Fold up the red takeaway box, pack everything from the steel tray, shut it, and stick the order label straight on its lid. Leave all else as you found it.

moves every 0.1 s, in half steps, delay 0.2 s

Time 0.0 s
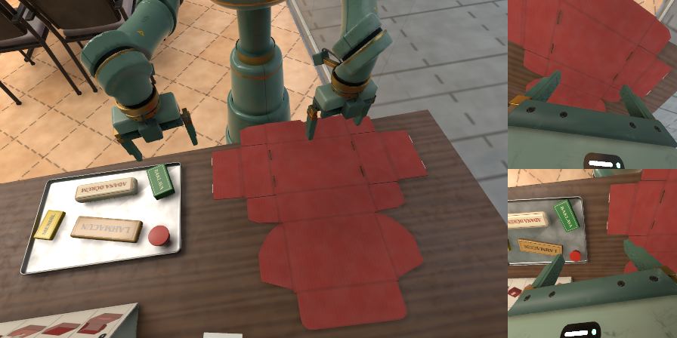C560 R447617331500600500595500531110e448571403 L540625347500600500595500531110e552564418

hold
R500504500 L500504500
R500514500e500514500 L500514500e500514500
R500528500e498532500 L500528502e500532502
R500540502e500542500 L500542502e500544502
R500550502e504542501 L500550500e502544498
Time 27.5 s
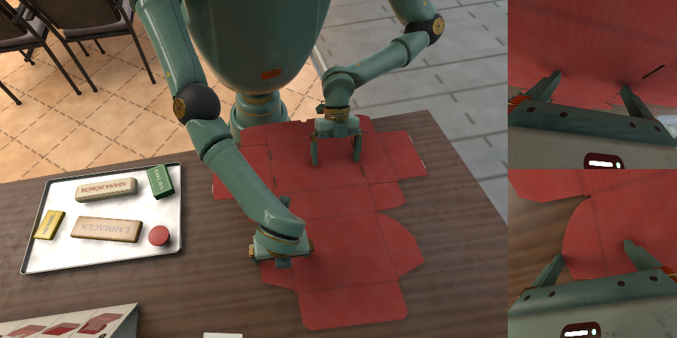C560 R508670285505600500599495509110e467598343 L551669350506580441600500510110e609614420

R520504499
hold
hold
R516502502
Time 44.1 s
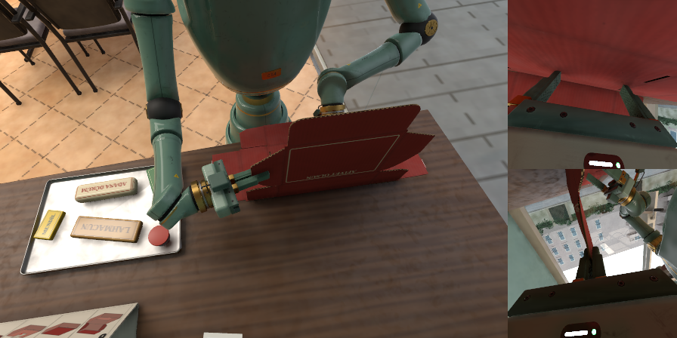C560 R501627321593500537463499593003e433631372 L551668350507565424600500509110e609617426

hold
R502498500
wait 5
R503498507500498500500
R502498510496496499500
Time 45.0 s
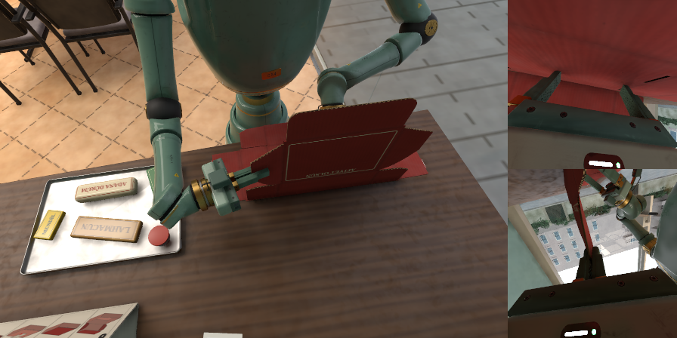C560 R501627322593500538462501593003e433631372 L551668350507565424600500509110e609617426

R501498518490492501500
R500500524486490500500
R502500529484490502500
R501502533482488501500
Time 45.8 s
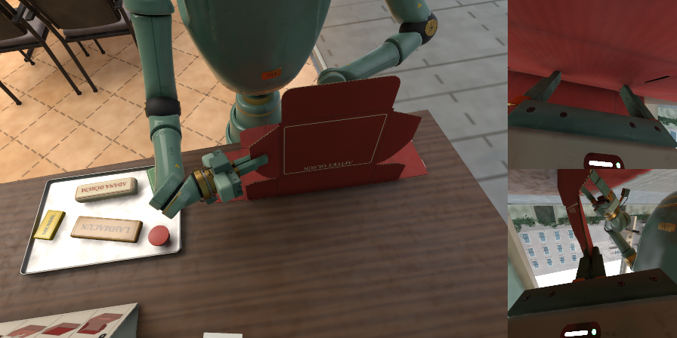C560 R500628332587510547452524584003e432632375 L551668350507565424600500509110e609617426

R501508533479488503500
R502508531479488503500
R501510533479488505500
R501512533479490505500
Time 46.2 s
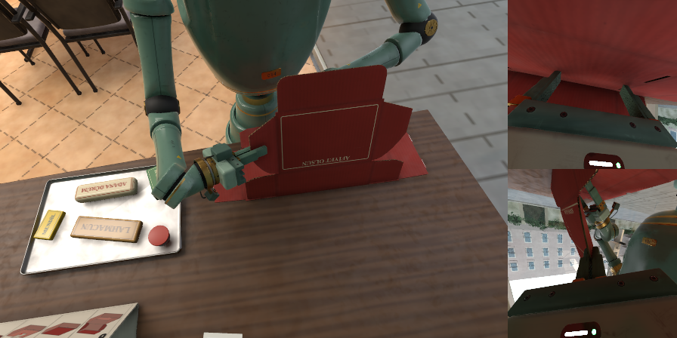C560 R499629339583520552444537574003e430633377 L551668350507565424600500509110e609617426

R502512529479490503500
R503512523483490504500e504506511
R501510518490492502500
R502508512493496503500
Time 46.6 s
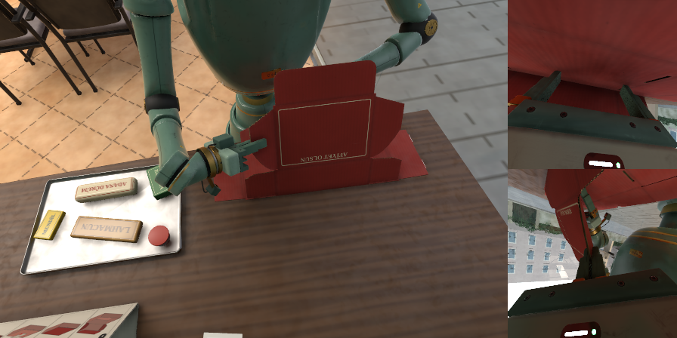C560 R499631345579530554439547563003e430634380 L551668350507565424600500509110e609617426

R501504506496496501500
R502502502
hold
hold
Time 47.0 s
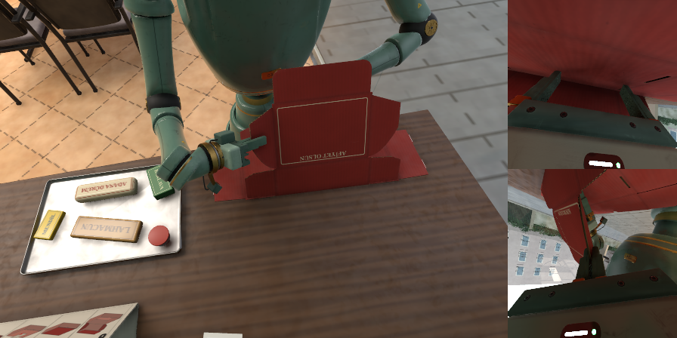C560 R499632346578533554437550560003e430635381 L551668350507565424600500509110e609617426

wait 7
R503500496504502501500
R503498492508504499500
R504496488512508498500
R502494484515510496500
R503492480517512496500
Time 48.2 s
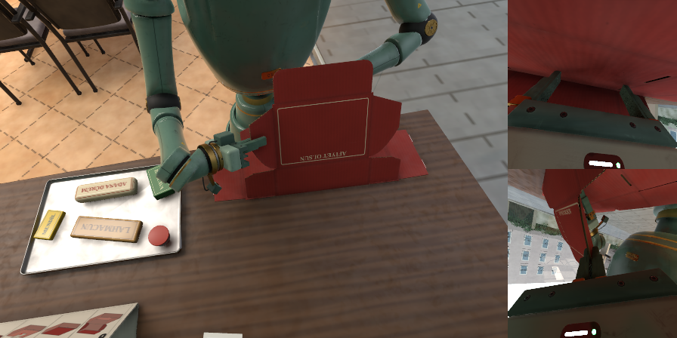C560 R499631345580529553440547565003e430635381 L551668350507565424600500509110e609617426

R503492478519514497500
R504492476521514497500
R502494476521516495500
R502494476521516495500
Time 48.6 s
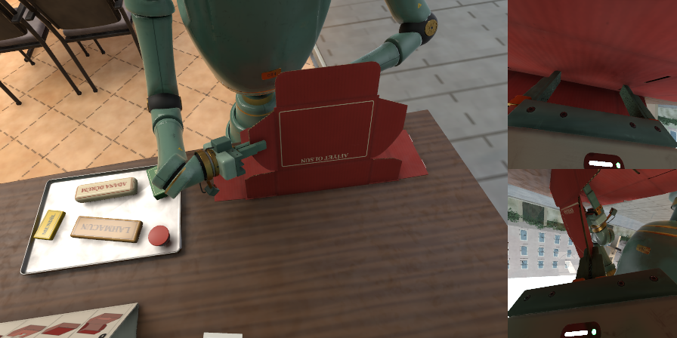C560 R499630340585519548448540576003e431635381 L551668350507565424600500509110e609617426

R501498478521516497514
R502498476519516497505
R502496476518516499500e516506513
R501494478518518499497
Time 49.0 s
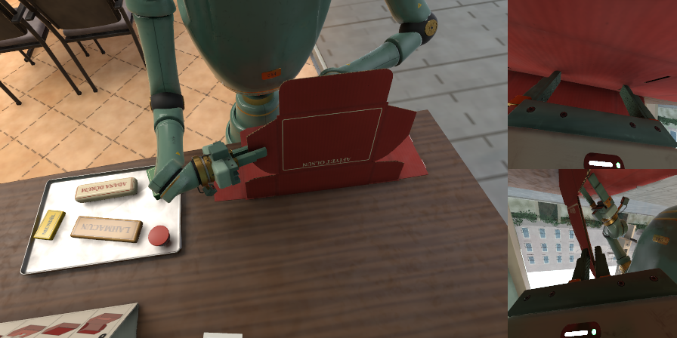C560 R499629335591509539460529587015e433636383 L551668350507565424600500509110e609617426

R501494478518518499500
R501496478518518499500
R502498476519518497516
R502500476518516499500
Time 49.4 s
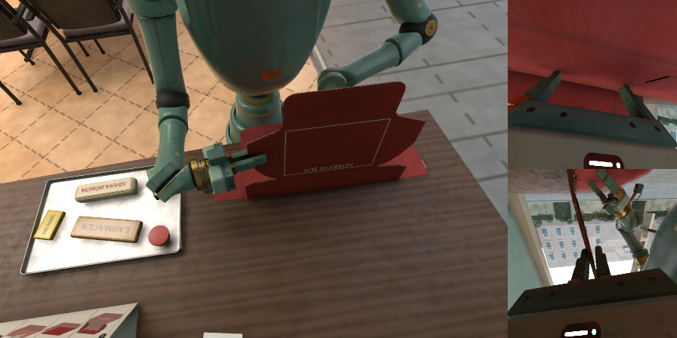C560 R499628331596504528472517595013e436637386 L551668350507565424600500509110e609617426

R502500476520516501515
R500498476518514501500
R499498478516512500507
R499500482512510502500
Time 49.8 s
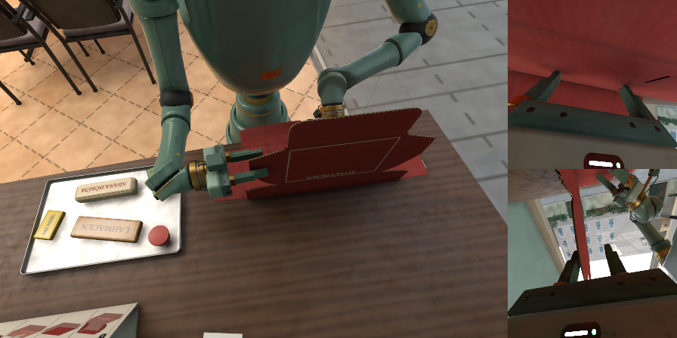C560 R499627326599500517483503599044e438638388 L551668350507565424600500509110e609617426

R500502488508508501500
hold
R500500498
hold
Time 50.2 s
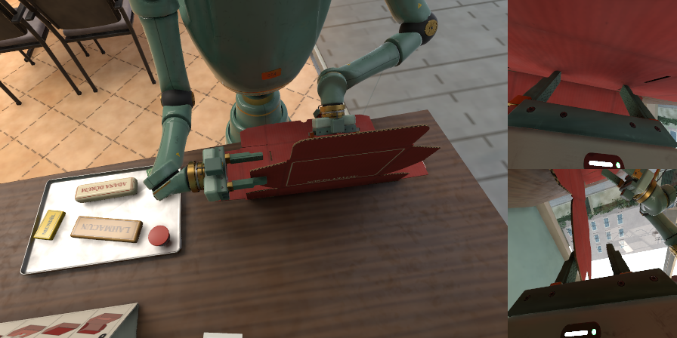C560 R499628323599500511489497599051e438638388 L551668350507565424600500509110e609617426

hold
hold
hold
hold
hold
hold
hold
hold
hold
hold
hold
hold
hold
hold
hold
hold
R500500500
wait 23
R501500496502500500507
R501500494504500501522
R501502490508500501500
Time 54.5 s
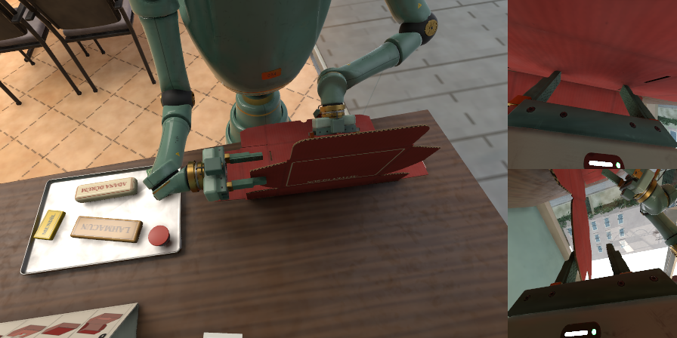C560 R499627323599500511489496599057e438638388 L551668350507565424600500509110e609617426

R502502486510500501515
R502500484510500501500
R502500484508500501515
R502502486508500501500
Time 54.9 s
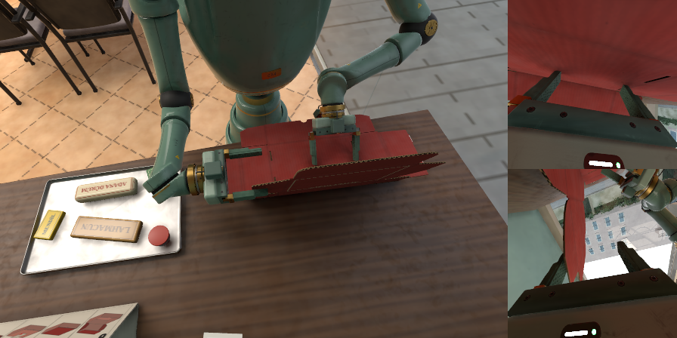C560 R499628320599500511489490599088e438637386 L551668350507565424600500509110e609617426

R502502486510500501507e506496489
R502500488508500501500
R501502490
R501502494502500500500
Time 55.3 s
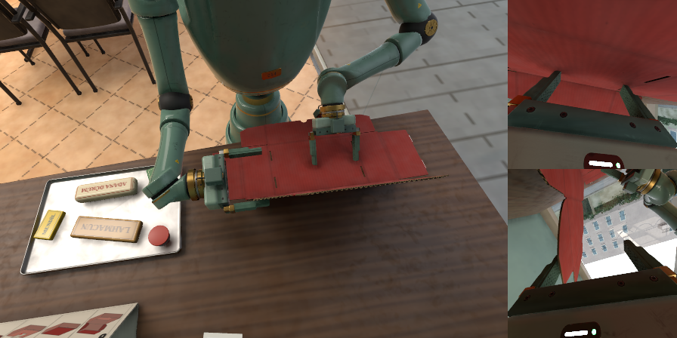C560 R499628318599500511489484598110e438636383 L551668350507565424600500509110e609617426

hold
hold
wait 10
R504498503498500500463
R505498505496500499460
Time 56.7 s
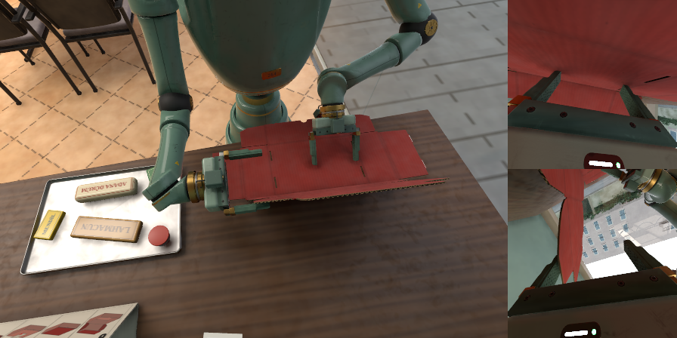C560 R499628317599500511489483598110e438636382 L551668350507565424600500509110e609617426

R505500507496500499460
R505500507496500499460
R505500507496500499469
R505500505496500499481
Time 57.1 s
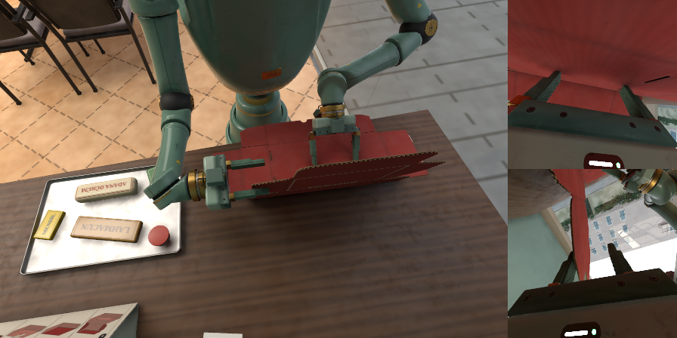C560 R500628318599500511489485598038e439636384 L551668350507565424600500509110e609617426

R505498505496500499500
R505498507496500499489
R505498507496500499500
R507498507496500499500
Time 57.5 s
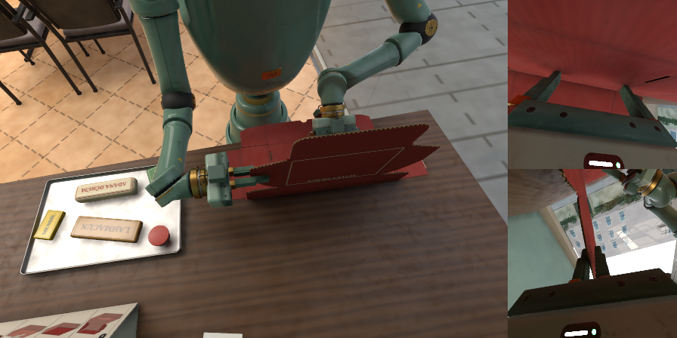C560 R501628320599500511489488599011e439637385 L551668350507565424600500509110e609617426

hold
R506500503
hold
hold
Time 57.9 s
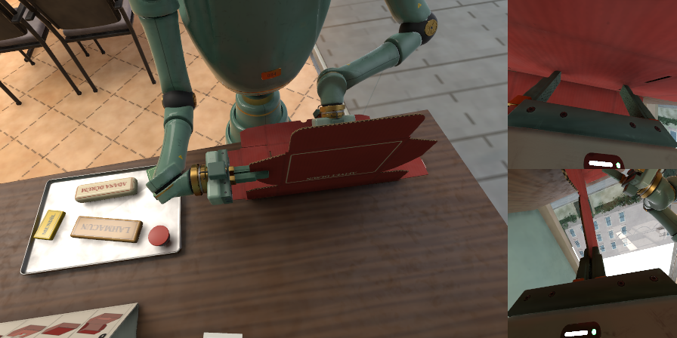C560 R501627321599500511489491599002e440637386 L551668350507565424600500509110e609617426

R506500501
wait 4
R505500505498498500500
R504500511494496499500
R506500515492496499500
R505502519490496499500
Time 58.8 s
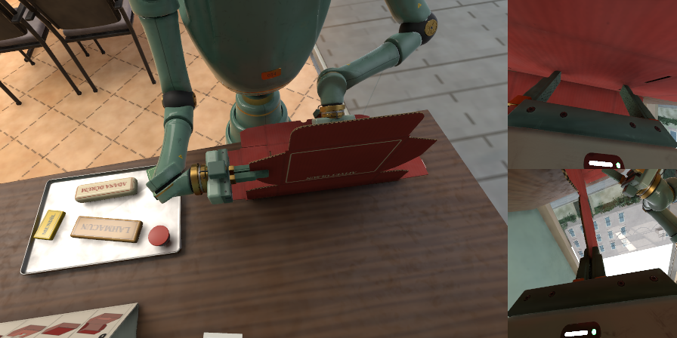C560 R501627322599500512488494599002e440637387 L551668350507565424600500509110e609617426

R504502525488494498500
R504502529486492498500
R504504529484492500500
R504504527486492500500
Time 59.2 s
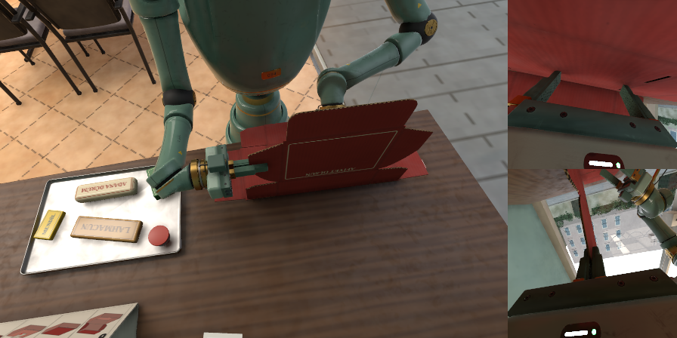C560 R500627326599500515485504599002e439638390 L551668350507565424600500509110e609617426

R504504527488492500500e504502515
R504504529490492501500
R504506529492492501500
R504508529492490501500
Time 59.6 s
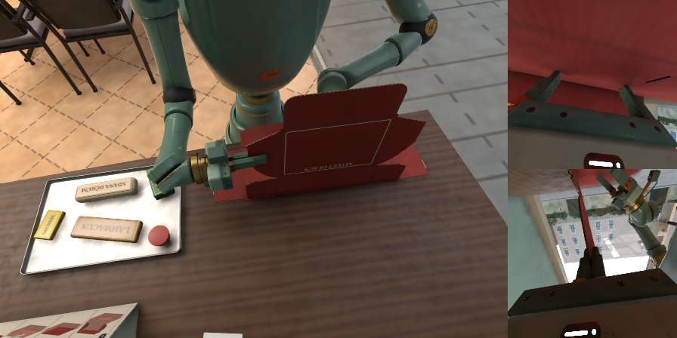C560 R500628332598501519481515597002e439638393 L551668350507565424600500509110e609617426

R504510527494490501500
R504512525496490501500
R504514525496490501500
R504516525496490501500
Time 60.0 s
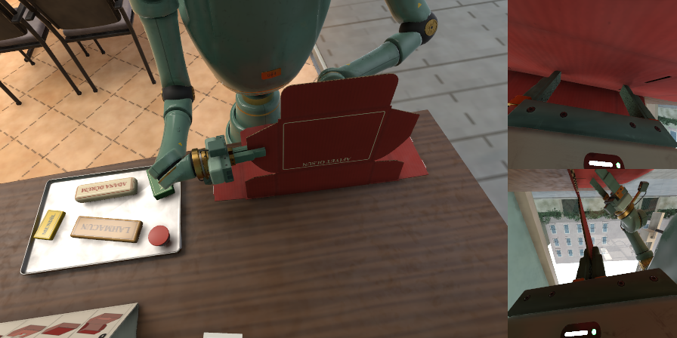C560 R499629337597503524476522594002e437639395 L551668350507565424600500509110e609617426

R505518523498490502500
R505518521500492502500
R506516515500492502500
R506514511
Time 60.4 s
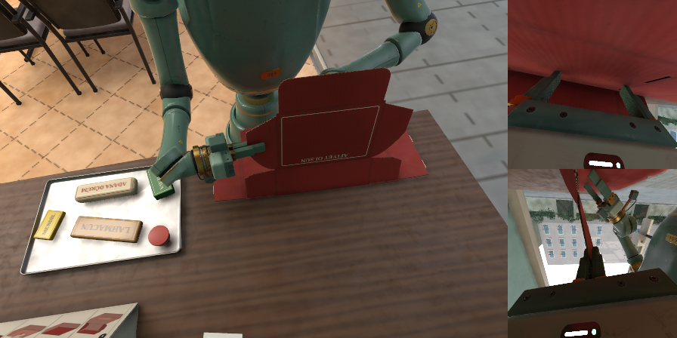C560 R499631342596505528471527592002e435639397 L551668350507565424600500509110e609617426

R505510507504496501500
R506508503
hold
hold
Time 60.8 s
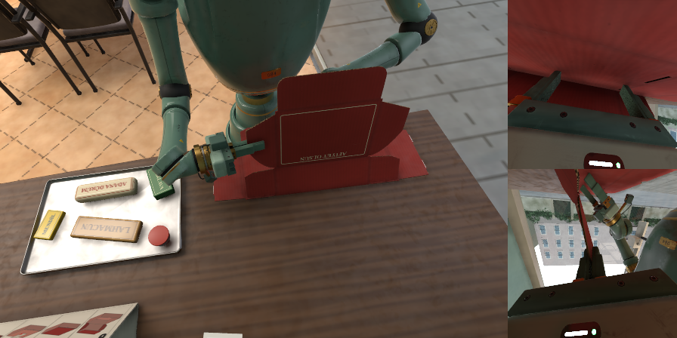C560 R499632343595506530469529591002e435639397 L551668350507565424600500509110e609617426

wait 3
R505510505502498500500
R503514509500496500500
R502518514498494500500
R499522518496494501500
R499524518496494501500e504502513 L502520502
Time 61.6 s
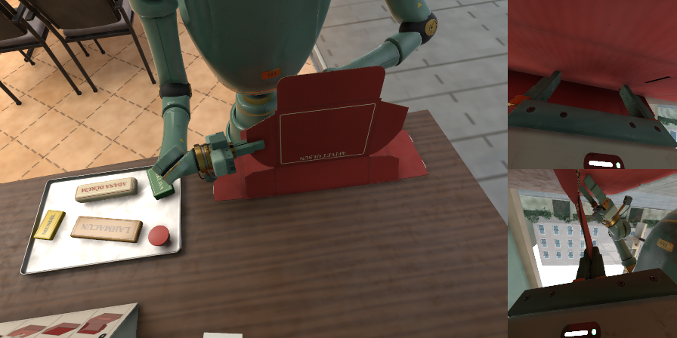C560 R499633345595507531468531589002e435639398 L551668350507565424600500509110e609617426

R500526516498494502500
R500530516498494502500
R500534514498494502500
R501534510
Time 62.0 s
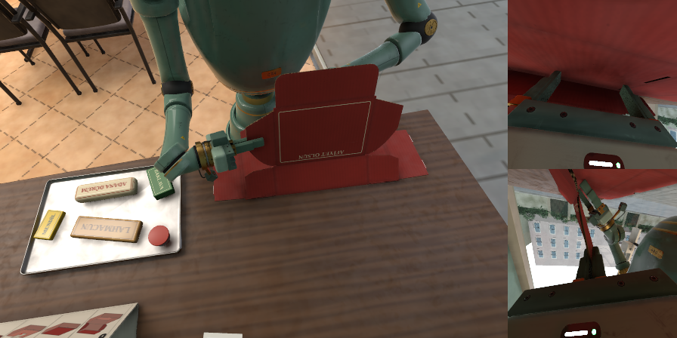C560 R498636349594508532467538586003e436639402 L551668350507565424600500509110e608617426

R501532506503494505500
R502528502
hold
hold
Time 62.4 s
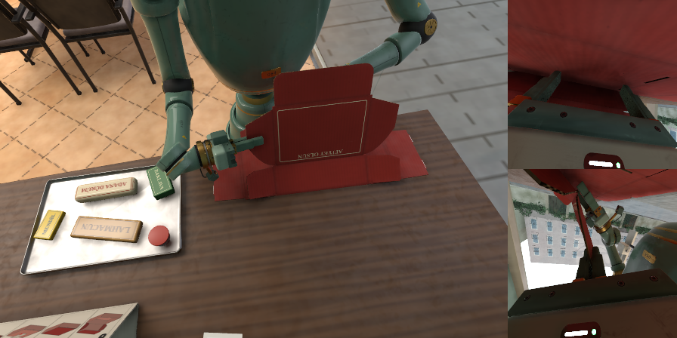C560 R498638351594508533466541585003e436639403 L551668350507565424600500509110e608617426

hold
hold
hold
hold
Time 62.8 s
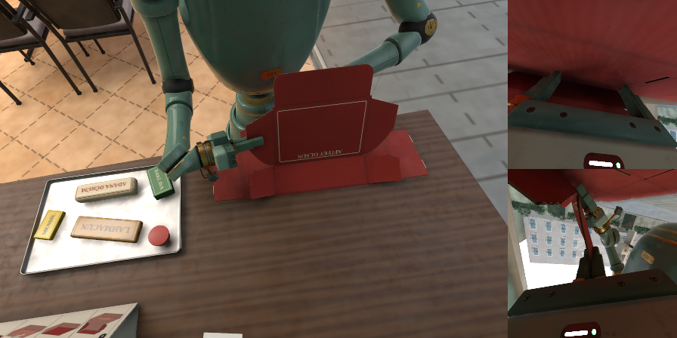C560 R498638351594508534466541585002e436639403 L550668350507565424600500509110e608617426

hold
hold
hold
hold
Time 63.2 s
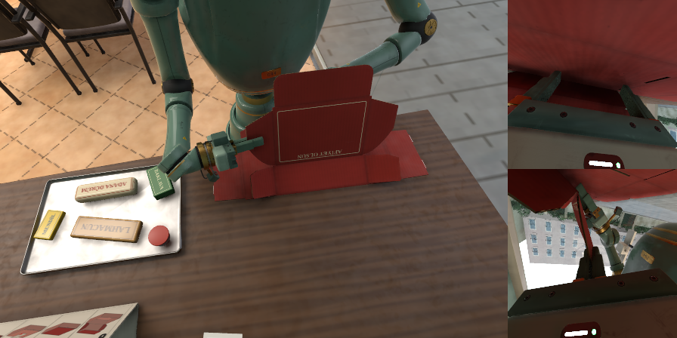C560 R498639351594508534466540585002e436639403 L550668350507565424600500509110e608617426

hold
hold
hold
hold
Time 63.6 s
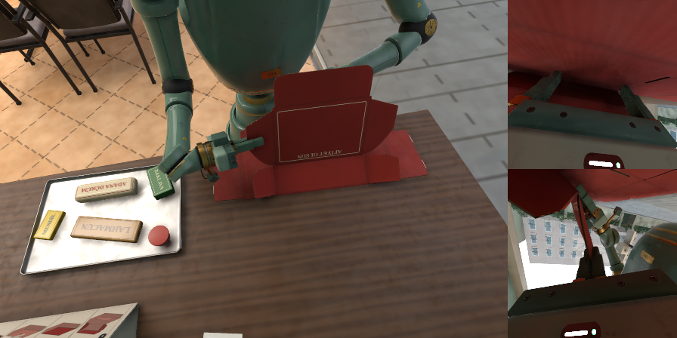C560 R498639351593508535465540585002e436639403 L550668350507565424600500509110e608617426

R503514496503500507500
hold
hold
hold
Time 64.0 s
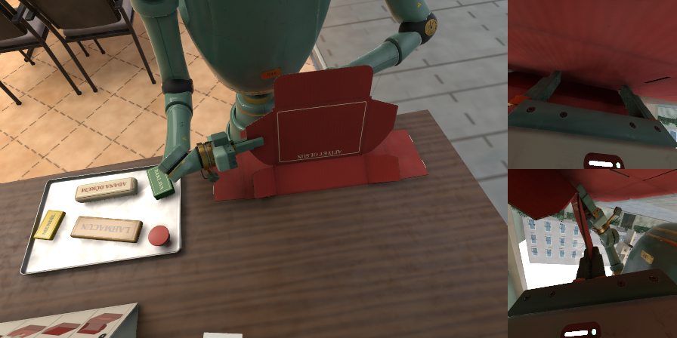C560 R498639351593508535465540585002e436639403 L550668350507565424600500509110e608617426

hold
hold
hold
hold
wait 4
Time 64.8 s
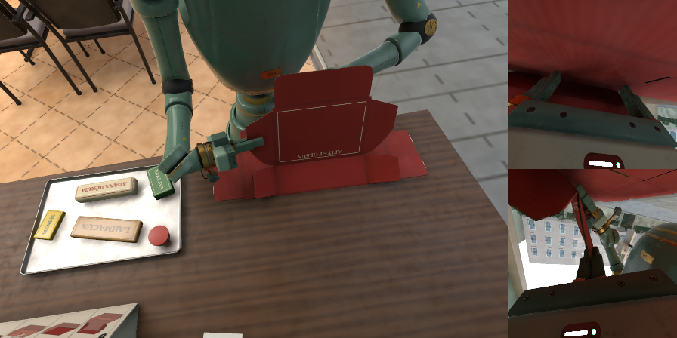C560 R498639351593508535465540585002e436639403 L550668350507565424600500509110e608617426

hold
hold
hold
hold
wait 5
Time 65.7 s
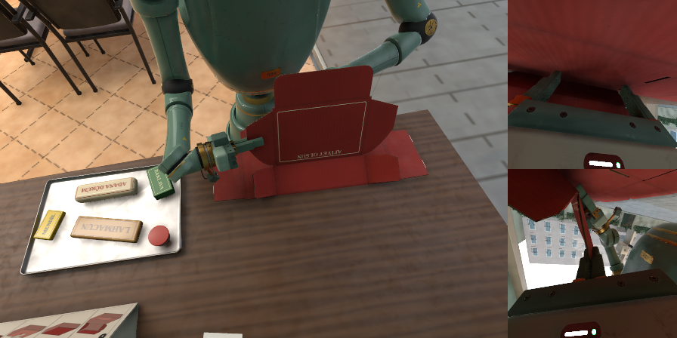C560 R498639351593508535465540585002e436639403 L550668350507565424600500509110e608617426

hold
hold
hold
hold
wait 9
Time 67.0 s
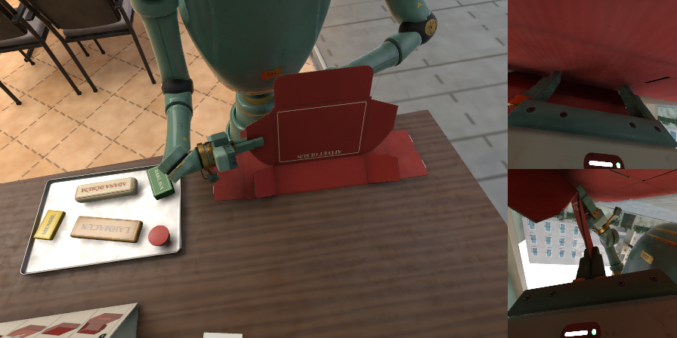C560 R498639351593508535465540585002e436639403 L550668350507565424600500509110e608617426

hold
R503508494505502507500
R501504490
R502498486507502505500
R502492484509504505500
R501488480509506505500
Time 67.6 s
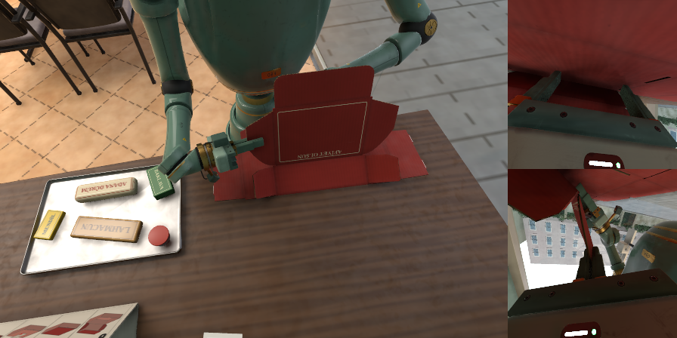C560 R498638350594507535465538586002e435639402 L551668350507565424600500509110e608617426

R501486478509506505500
R502486476511506506500
R502486474514508504500
R502486474514510504500e509500491
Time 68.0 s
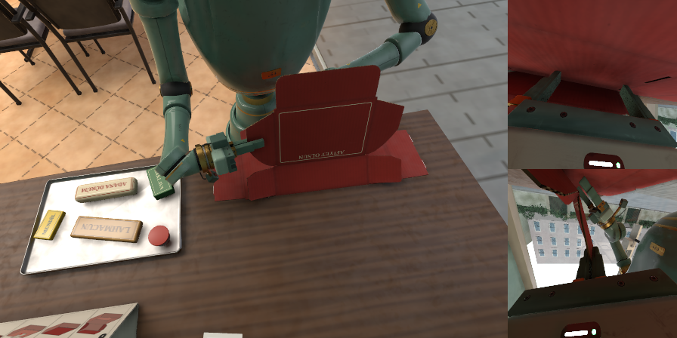C560 R498634346595505532468532589002e435639399 L551668350507565424600500509110e608617426

R502486474514510504500
R502488474514508504500
R502490474514508504500
R502490472514508504500
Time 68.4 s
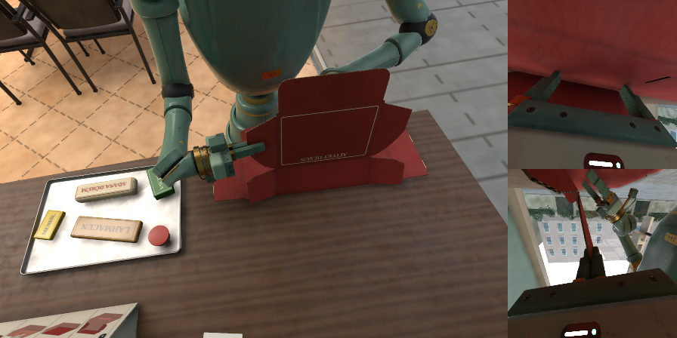C560 R499631340596501527474524594002e437639397 L551668350507565424600500509110e609617426

R502490470512510504514
R502490470512510504504
R502492470514510504518
R502494470514508504500
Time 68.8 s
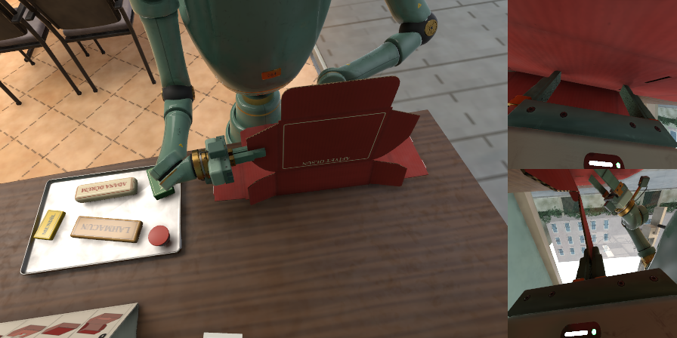C560 R499628335598499520480515597003e437639395 L551668350507565424600500509110e608617426

R500496470514508504539e508498485
R500498470514506502500
R500498470516506502528
R500498472516506502500
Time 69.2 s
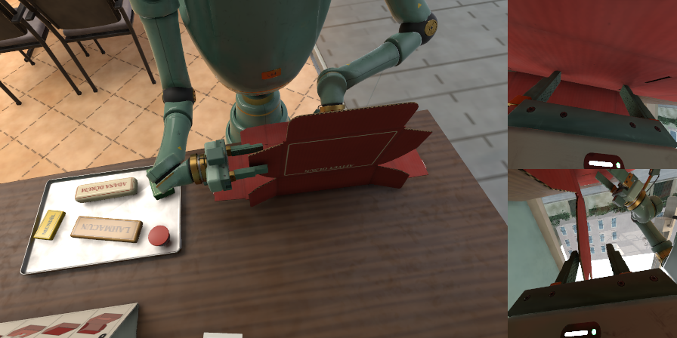C560 R500627328599500515485504599054e439638391 L551668350507565424600500509110e608617426

R500500476512504502512
R499502482508504501500
R498502486506502501500
hold
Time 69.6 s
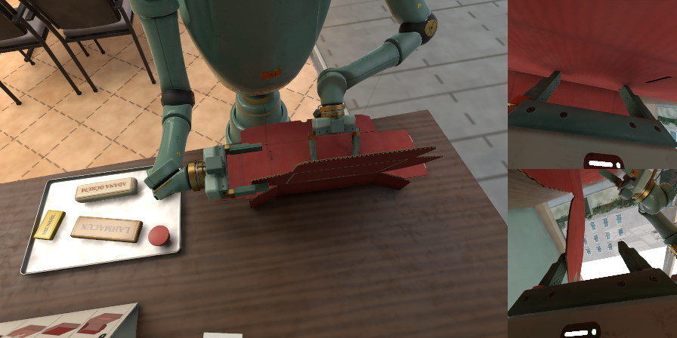C560 R499627323599500512488495599090e438637388 L551668350507565424600500509110e609617426

hold
hold
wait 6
R490498499 L503516507
R478496497 L503514509506498501497
